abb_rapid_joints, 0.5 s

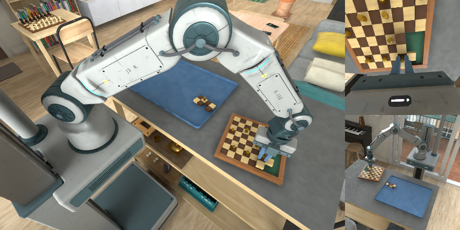R joints 58 53 4 84 -5 42 -62, 403 -482 51, 0 0 -100, 19 -98 0, 10. Torso joints 580. Base. Camera -40 -448 637, 50 44 -74, 64 -77 -3
MoveAbsJ [57.5,53.4,4.5,84.3,-5.3,42.4,-61.7], vmax, fine, tool0;
g_MoveTo 10.4;
Set_torso [580.0];
Set_base [0.0,0.0,0.0];

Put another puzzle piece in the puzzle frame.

MoveAbsJ [57.5,54.5,4.4,84.1,-5.4,41.5,-61.6], vmax, fine, tool0;
g_MoveTo 0.5;
